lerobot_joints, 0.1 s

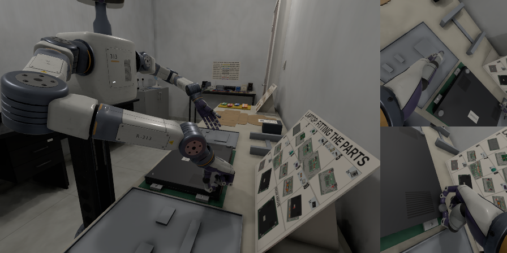R joints 67 46 -89 83 89 -35 -20, 606 -189 19, 2 2 -100, 63 77 2, 5, tips 8 32 107, 28 60 108, 6 45 69, -10 42 62, -22 41 56. L joints 6 77 -29 127 52 -43 129, 465 256 111, 30 -81 -50, -54 -58 61, 30, tips 56 -104 74, 27 -143 97, 4 -154 102, -18 -145 97, -40 -123 85. Torso joints 720. Base. Camera 688 -690 380, -31 90 -30, 94 33 3
{"right_j1.pos": 67.4, "right_j2.pos": 46.5, "right_j3.pos": -89.4, "right_j4.pos": 83.0, "right_j5.pos": 89.0, "right_j6.pos": -35.4, "right_j7.pos": -20.2, "right_grip.pos": 5, "right_thumb_x.pos": 8.1, "right_thumb_y.pos": 32.4, "right_thumb_z.pos": 107.3, "right_index_x.pos": 27.5, "right_index_y.pos": 59.6, "right_index_z.pos": 108.3, "right_middle_x.pos": 6.5, "right_middle_y.pos": 45.0, "right_middle_z.pos": 69.1, "right_ring_x.pos": -10.3, "right_ring_y.pos": 42.2, "right_ring_z.pos": 61.9, "right_little_x.pos": -21.7, "right_little_y.pos": 40.6, "right_little_z.pos": 56.1, "left_j1.pos": 6.1, "left_j2.pos": 77.4, "left_j3.pos": -28.8, "left_j4.pos": 126.8, "left_j5.pos": 52.5, "left_j6.pos": -42.5, "left_j7.pos": 128.7, "left_grip.pos": 31, "left_thumb_x.pos": 55.9, "left_thumb_y.pos": -104.0, "left_thumb_z.pos": 74.1, "left_index_x.pos": 26.8, "left_index_y.pos": -143.4, "left_index_z.pos": 97.1, "left_middle_x.pos": 4.3, "left_middle_y.pos": -153.7, "left_middle_z.pos": 101.7, "left_ring_x.pos": -17.7, "left_ring_y.pos": -145.0, "left_ring_z.pos": 97.4, "left_little_x.pos": -39.7, "left_little_y.pos": -122.9, "left_little_z.pos": 85.3, "t1.pos": 719.9, "forward.pos": 0.0, "left.pos": 0.0, "turn_left.pos": 0.0}

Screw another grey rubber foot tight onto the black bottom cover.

{"right_j1.pos": 67.3, "right_j2.pos": 46.3, "right_j3.pos": -89.5, "right_j4.pos": 82.8, "right_j5.pos": 89.0, "right_j6.pos": -35.4, "right_j7.pos": -20.2, "right_grip.pos": 0, "right_thumb_x.pos": 15.1, "right_thumb_y.pos": 37.4, "right_thumb_z.pos": 104.3, "right_index_x.pos": 23.8, "right_index_y.pos": 54.3, "right_index_z.pos": 105.1, "right_middle_x.pos": 6.5, "right_middle_y.pos": 45.0, "right_middle_z.pos": 68.3, "right_ring_x.pos": -10.3, "right_ring_y.pos": 42.2, "right_ring_z.pos": 62.1, "right_little_x.pos": -21.1, "right_little_y.pos": 40.7, "right_little_z.pos": 55.3, "left_j1.pos": 6.2, "left_j2.pos": 77.3, "left_j3.pos": -28.8, "left_j4.pos": 126.7, "left_j5.pos": 52.6, "left_j6.pos": -42.6, "left_j7.pos": 128.6, "left_grip.pos": 31, "left_thumb_x.pos": 56.7, "left_thumb_y.pos": -104.0, "left_thumb_z.pos": 73.8, "left_index_x.pos": 26.9, "left_index_y.pos": -143.4, "left_index_z.pos": 97.2, "left_middle_x.pos": 4.3, "left_middle_y.pos": -152.8, "left_middle_z.pos": 102.6, "left_ring_x.pos": -17.6, "left_ring_y.pos": -144.7, "left_ring_z.pos": 97.7, "left_little_x.pos": -39.7, "left_little_y.pos": -122.5, "left_little_z.pos": 85.3, "t1.pos": 719.8, "forward.pos": 0.0, "left.pos": 0.0, "turn_left.pos": 0.0}
